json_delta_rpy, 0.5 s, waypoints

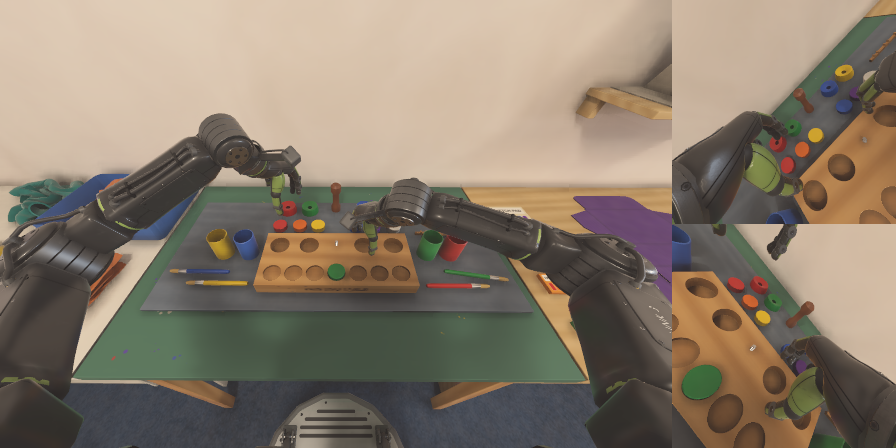R 490 -73 92, -1 0 -100, 94 34 -1, 71, tips 15 4 125, 23 89 126, 7 90 126, -10 41 64, -22 39 59. L 547 120 175, -1 -5 -100, -96 29 0, 71, tips 15 -3 124, 24 -89 126, 6 -89 125, -10 -40 65, -21 -39 59. Base. Head 0 45. Camera 105 0 531, 71 0 -71, 0 -100 0

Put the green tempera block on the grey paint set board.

{"right": {"position": {"x": -72.1, "y": 69.9, "z": -8.9}, "rotation": {"roll": 0.0, "pitch": 0.3, "yaw": 0.1}, "thumb": {"thumb_x": 0.1, "thumb_y": -0.2, "thumb_z": -0.1}, "index": {"index_x": -0.1, "index_y": -0.1, "index_z": 0.0}, "middle": {"middle_x": 0.0, "middle_y": 0.8, "middle_z": 0.0}, "ring": {"ring_x": 0.0, "ring_y": 0.0, "ring_z": 1.4}, "little": {"little_x": 0.1, "little_y": 0.0, "little_z": 0.4}}, "left": {"position": {"x": -88.4, "y": 83.4, "z": 21.8}, "rotation": {"roll": -4.6, "pitch": 2.4, "yaw": 4.6}, "thumb": {"thumb_x": 0.1, "thumb_y": 0.6, "thumb_z": 0.0}, "index": {"index_x": 0.0, "index_y": -0.7, "index_z": -0.1}, "middle": {"middle_x": 0.0, "middle_y": -0.2, "middle_z": 0.0}, "ring": {"ring_x": 0.0, "ring_y": -0.1, "ring_z": 0.2}, "little": {"little_x": -0.1, "little_y": 0.0, "little_z": 0.6}}, "base": {"forward": 0.0, "left": -0.2, "turn_left": 0.0}}
